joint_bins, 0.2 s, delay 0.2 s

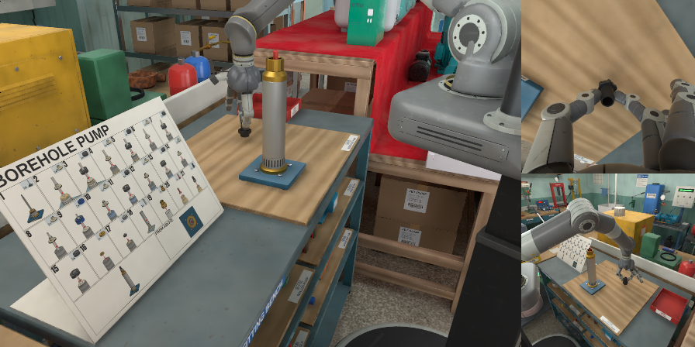R joints 16 58 33 83 -55 57 45, 705 52 83, 4 -3 -100, 87 -49 5, 19, tips 0 -24 176, 30 109 169, 0 19 178, -30 111 168. Torso joints 880. Base. Camera -238 860 546, 65 -60 -47, -68 -73 0

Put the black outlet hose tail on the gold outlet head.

139 112 142 141 128 135 78 8 128 128 128 128 132 126 128 128 128 128 125 129 128 128 128 128
